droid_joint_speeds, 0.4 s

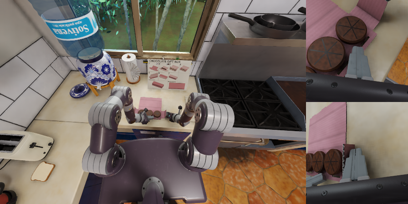R joints 12 34 82 67 138 51 38, 432 -148 24, 63 40 -66, 3 -87 -50, 0. L joints -9 55 46 87 128 54 -9, 396 -11 21, 29 -69 -66, -92 -39 0, 0. Torso joints 893. Base. Camera 12 -5 856, 55 -2 -83, -4 -100 0

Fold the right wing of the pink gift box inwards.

[-0.19, -0.22, 0.03, 0.16, 0.18, -0.02, 0.04, 0.95, 0.00, 0.00, 0.00, 0.00, 0.00, 0.00, 0.00, 1.00, 0.000, 0.000, 0.000, 0.000]
